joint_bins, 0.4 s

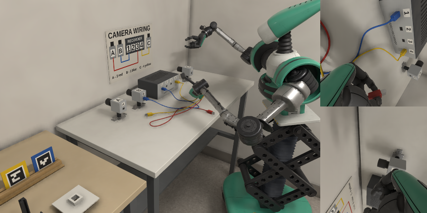R joints 8 72 41 81 102 -84 138, 508 -567 252, 88 47 2, 2 0 -100, 15, tips 15 26 124, 15 68 126, 6 44 74, -10 40 66, -21 38 60. L joints 58 30 -56 106 92 -54 110, 442 -128 107, -34 -94 8, -42 23 88, 3, tips 15 -35 124, 16 -60 125, 7 -45 64, -10 -42 57, -22 -42 51. Torso joints 204. Base. Camera 560 1230 612, 7 -90 -43, -100 -8 0

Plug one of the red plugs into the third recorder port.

128 128 128 128 128 128 128 39 128 128 128 128 128 128 128 128 128 128 128 128 128 128 128 147 87 112 84 88 132 229 0 128 123 126 128 133 126 128 128 127 128 127 127 128 128 128 128 128 128 128
